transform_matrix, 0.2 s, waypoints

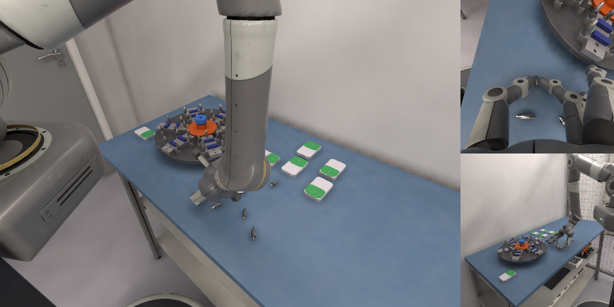R 359 -192 25, 49 48 -73, 81 -56 17, 5, tips 0 -17 175, 30 99 175, 0 12 178, -30 103 173. Base. Camera -147 -376 556, 78 16 -61, 17 -98 -5
matrix: 0.324 0.812 0.486 0.359 0.677 -0.558 0.480 -0.192 0.660 0.174 -0.731 0.025; gripper: 0.005; thumb: 0.000 -0.017 0.175; index: 0.030 0.099 0.175; middle: 0.000 0.012 0.178; ring: -0.030 0.103 0.173
base: 0.000 0.000 0.000

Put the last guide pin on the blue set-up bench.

matrix: 0.324 0.816 0.479 0.359 0.679 -0.553 0.483 -0.192 0.659 0.168 -0.733 0.026; gripper: 0.000; thumb: 0.000 -0.018 0.175; middle: 0.000 0.013 0.178; ring: -0.030 0.102 0.173
